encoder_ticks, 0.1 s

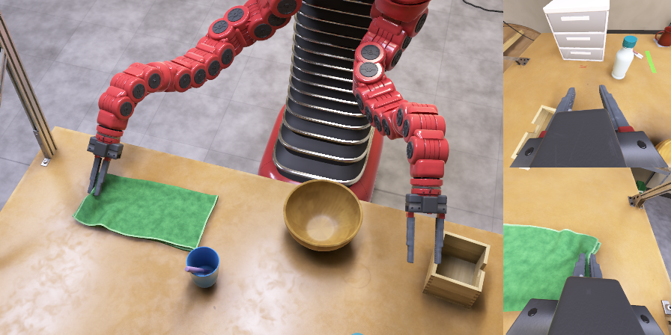R joints 61 24 -21 12 4 -26 -30, 778 -494 46, 74 -7 -67, 1 -99 11, 7. L joints -21 27 28 15 21 -29 -5, 822 346 201, 80 20 -57, 24 -97 0, 47. Torso joints 421. Camera 1541 177 1409, -56 -17 -81, -29 96 0
2748,2316,1813,2188,2090,1750,1712,7,1808,2353,2365,2219,2290,1712,1987,47,421

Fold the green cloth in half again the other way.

2753,2316,1816,2184,2108,1753,1712,4,1808,2353,2365,2218,2289,1713,1987,47,421
